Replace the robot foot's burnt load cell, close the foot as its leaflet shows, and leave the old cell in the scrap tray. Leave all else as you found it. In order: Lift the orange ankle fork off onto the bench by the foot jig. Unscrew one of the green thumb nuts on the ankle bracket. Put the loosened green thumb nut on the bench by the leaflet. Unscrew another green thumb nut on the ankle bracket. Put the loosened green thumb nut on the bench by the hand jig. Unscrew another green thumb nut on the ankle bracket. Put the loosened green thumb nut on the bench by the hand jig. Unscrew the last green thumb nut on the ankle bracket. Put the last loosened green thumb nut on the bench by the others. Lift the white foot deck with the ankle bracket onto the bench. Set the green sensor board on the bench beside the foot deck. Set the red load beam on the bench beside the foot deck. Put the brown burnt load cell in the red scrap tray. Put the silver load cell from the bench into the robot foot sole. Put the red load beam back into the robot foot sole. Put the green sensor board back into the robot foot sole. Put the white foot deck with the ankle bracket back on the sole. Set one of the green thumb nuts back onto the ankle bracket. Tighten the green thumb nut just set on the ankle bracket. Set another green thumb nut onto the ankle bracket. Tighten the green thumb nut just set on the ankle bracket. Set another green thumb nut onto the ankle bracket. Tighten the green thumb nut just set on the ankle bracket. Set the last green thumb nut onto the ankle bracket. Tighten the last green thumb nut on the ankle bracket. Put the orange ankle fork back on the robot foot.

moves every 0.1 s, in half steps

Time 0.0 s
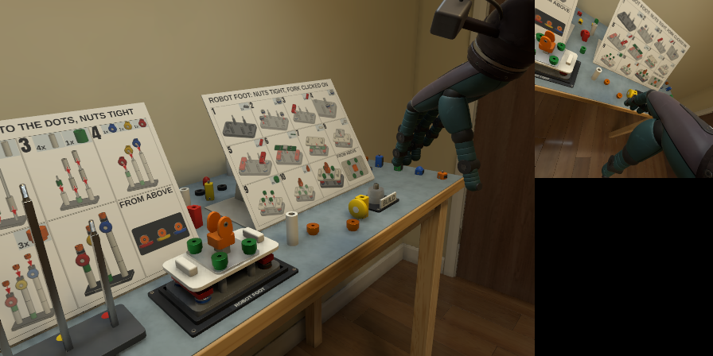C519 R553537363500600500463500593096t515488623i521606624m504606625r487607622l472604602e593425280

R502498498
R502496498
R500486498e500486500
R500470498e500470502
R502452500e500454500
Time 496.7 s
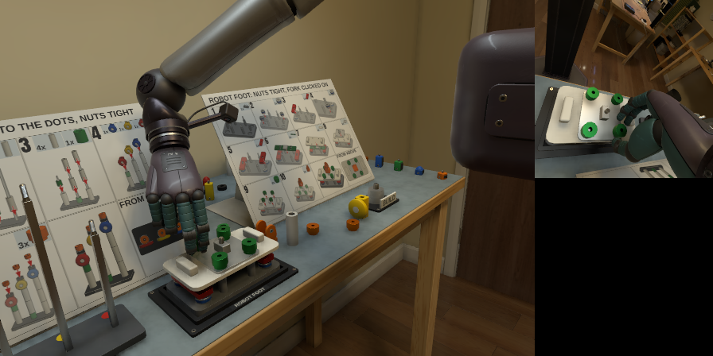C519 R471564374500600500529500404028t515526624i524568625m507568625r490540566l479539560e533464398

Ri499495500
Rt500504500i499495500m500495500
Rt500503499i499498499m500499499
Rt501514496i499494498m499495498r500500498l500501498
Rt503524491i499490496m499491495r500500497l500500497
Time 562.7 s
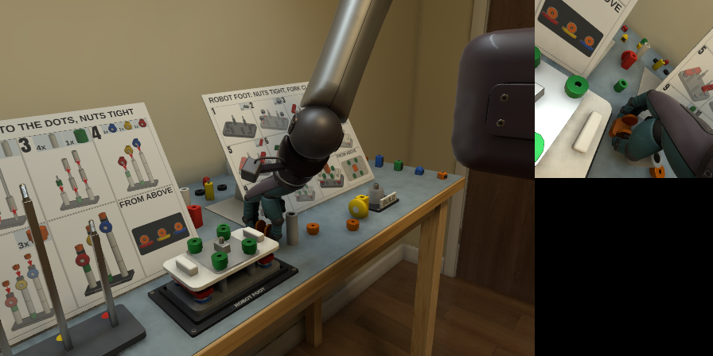C519 R497580401500600500435500576026t515527624i524568625m506568625r490540562l479539556e553450403

R502476498l500500498
R500454496r500500497l500500498
R496432490
R482408468500498500500r500501497l500501498
R469394442500496500500e477400448
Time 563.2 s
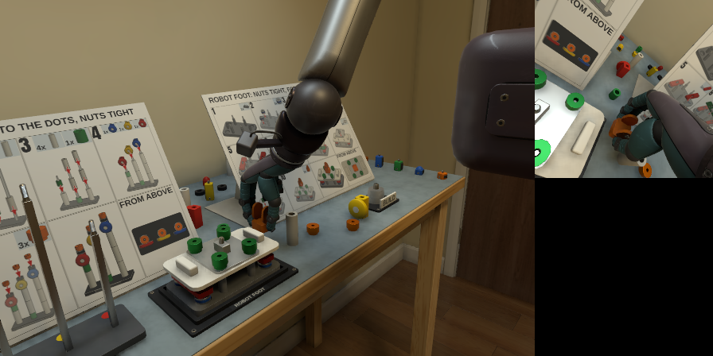C519 R495568398500600500435500576026t515527624i524568625m506568625r490540558l479540553e553441400

R453402407e455412439
R441420385500494500500r500501498l500501498e437434439
R439452379e423464447
R443478389500494500500e422492459
R459502418r499502499l500501499e436516477
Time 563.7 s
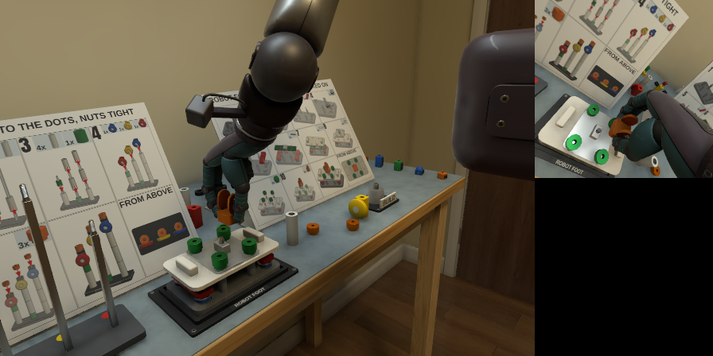C519 R483556377500600500432500574026t515527624i524568625m506568625r490541556l478541551e541429389

R477516448
R490516474
hold
R500504496
hold
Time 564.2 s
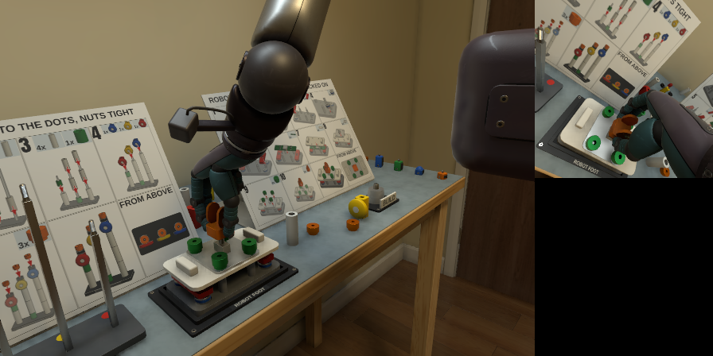C519 R481558372500600500432500573026t515527624i524568625m506568625r490543556l478542551e535432388

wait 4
R504498500
hold
hold
R504504500500498502500
R504508500
R504512498502498502500
R504512500
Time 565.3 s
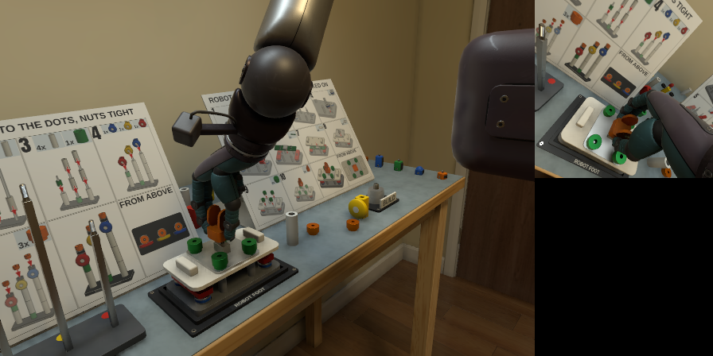C519 R481560372499600500431500573026t515527624i524568625m506568625r490543556l478542551e535434389

R502512500
R504512500
R504512498
R504512498
R504510500
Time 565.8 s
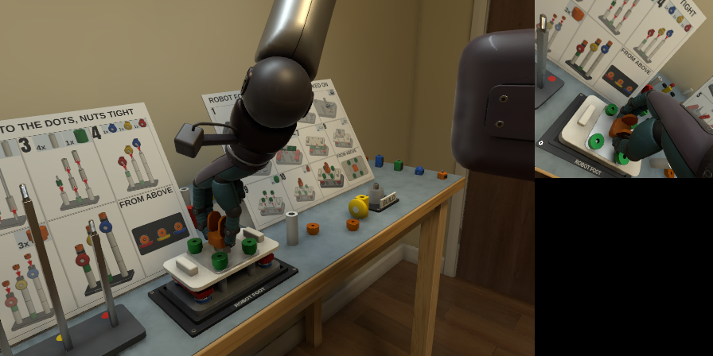C519 R481562372499600501431499572026t515527624i524568625m506568626r490543556l478542551e534436390

R504512500
hold
R504514500
hold
R504516500
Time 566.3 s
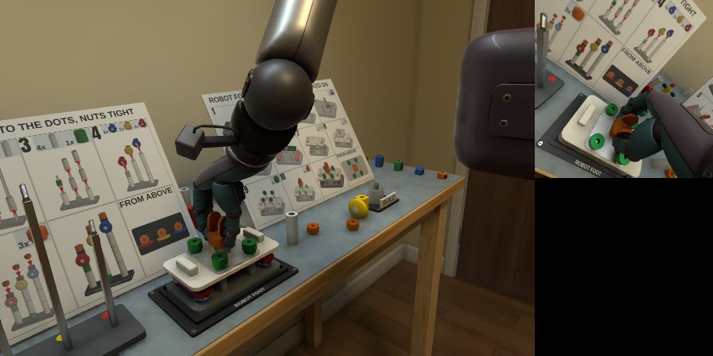C519 R481562372499600501431498572026t515527624i524568625m506568625r490543556l478542551e533437390

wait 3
R504510498
R504506498
R504502498
R504500498500498500500
R504496498
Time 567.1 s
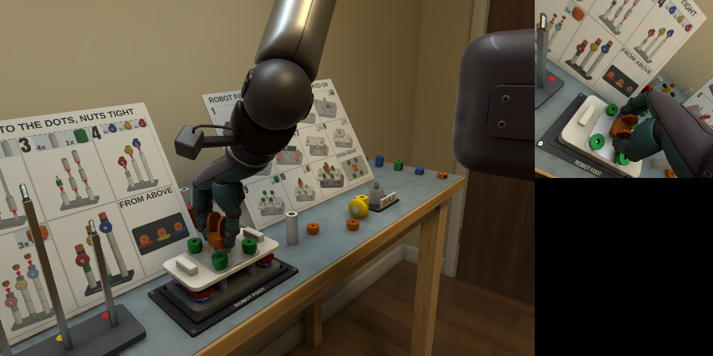C519 R481562372499600501431498572026t515527624i524568625m506568625r490543556l478542551e533437390

R506494498
hold
R504494500
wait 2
Rt503526491i498486496m500486495
R504494500t501509498i499495499m500495499
R504492500t500499500i500501500m500501500
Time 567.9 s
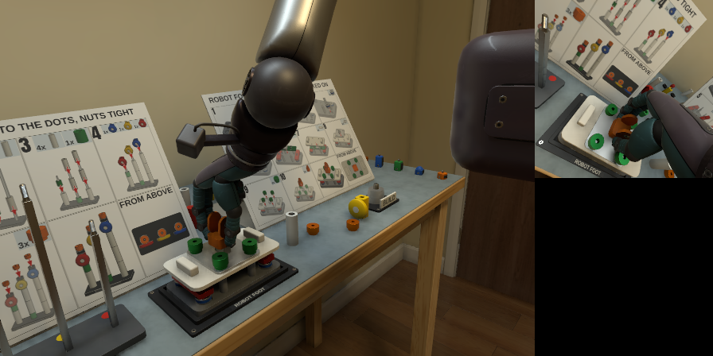C519 R481562372499600501430498572027t515527624i524568626m506568626r490543556l478542551e534436390

R502490500t500497500i500503500m499503500
R502476500t500495500i500505500m500505500
R502460500t500489499i500511499m500511499r500498504l501498503e516462488
R502446498t500490500i500507500m501507500r500499504l500499503e522448480
R504434498t500495500i500503500m500504499r500498507l501498506e530434472
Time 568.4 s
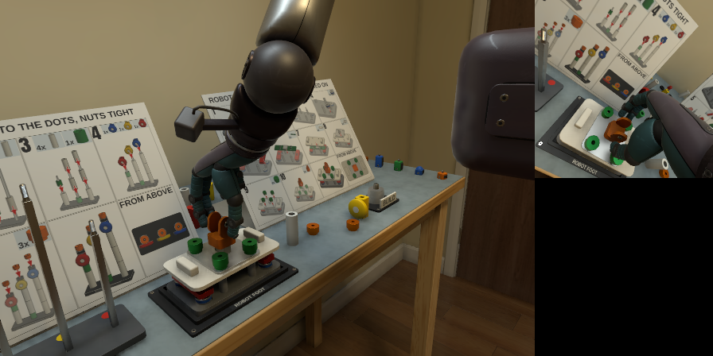C519 R481556372499600501430498572047t515516624i524578625m506578626r490541559l478541553e536431388

R512416494r500500504l500499503e540414458
R528402488498502498500m500499500l501498504e555398445
R556404477r500500502l501499503
R582420465r500500502
R590452461498502498500r500500502
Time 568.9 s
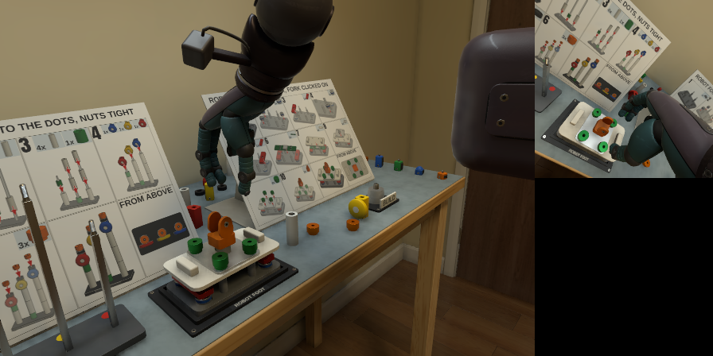C519 R488539369499600501431499572047t515516624i524577626m506578626r490541564l479539558e546412378

R580478467r500500502l500500501
R554496479
Rr500499501
hold
hold
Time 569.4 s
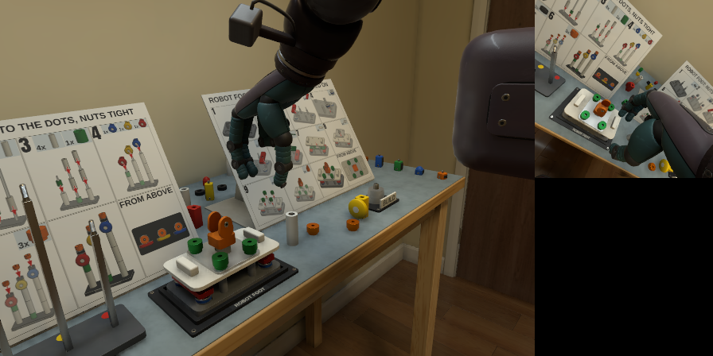C519 R498537365500600500432500573047t515516624i524577626m506577626r490540566l479539559e551408375

hold
hold
hold
hold
hold
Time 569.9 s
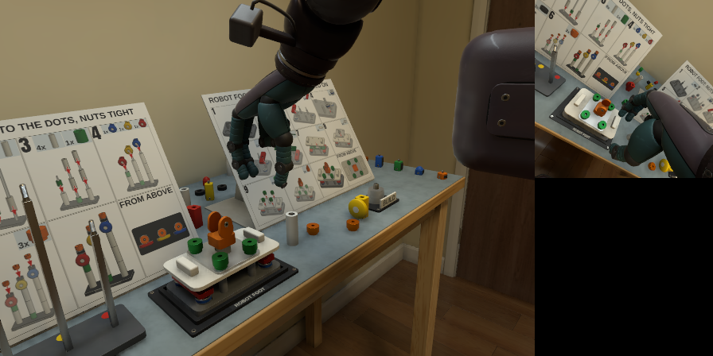C519 R498537365500600500432500573047t515516624i524577626m506577626r490540566l479539559e551408375

hold
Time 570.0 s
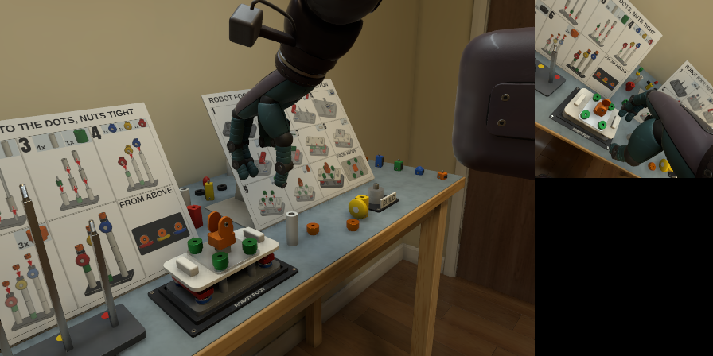C519 R498537365500600500432500573047t515516624i524577626m506577626r490540566l479539559e551408375

hold
hold
hold
hold
R504498498
done
